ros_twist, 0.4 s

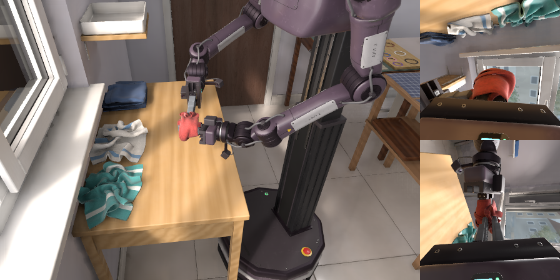R 373 -73 983, 44 87 -23, 10 20 97, 8. L 412 -40 957, 79 -60 -7, 60 78 18, 8. Base. Camera 633 753 1577, -29 -72 -64, -93 37 0

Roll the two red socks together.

right_twist: {linear: {x: -0.004, y: 0.006, z: 0.005}, angular: {x: -0.02, y: 0.01, z: 0.00}}
right_gripper: {position: 0.008}
left_twist: {linear: {x: 0.001, y: 0.002, z: -0.001}, angular: {x: 0.17, y: -0.12, z: -0.02}}
left_gripper: {position: 0.015}
cmd_vel: {linear: {x: 0.000, y: 0.000}, angular: {z: 0.000}}
